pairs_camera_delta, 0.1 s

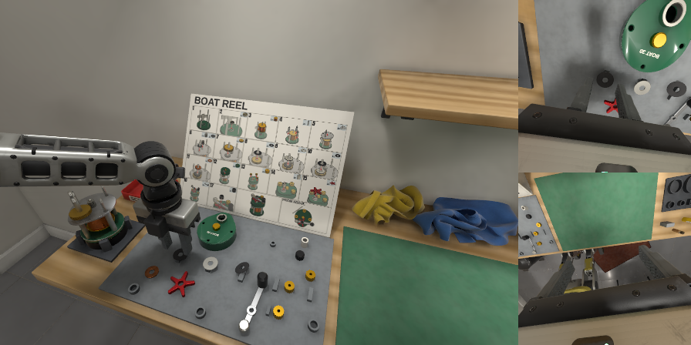R 396 5 199, 0 81 58, 97 13 -18, 110. L -175 155 540, 0 81 58, 95 18 -25, 39. Base. Head 13 36. Camera 482, 0 -81 -58

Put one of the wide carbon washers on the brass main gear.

R: position x=+0 y=+0 z=+0 | L: position x=+1 y=+12 z=+10 | base forward=+0 left=+0 turn_left=+0.0
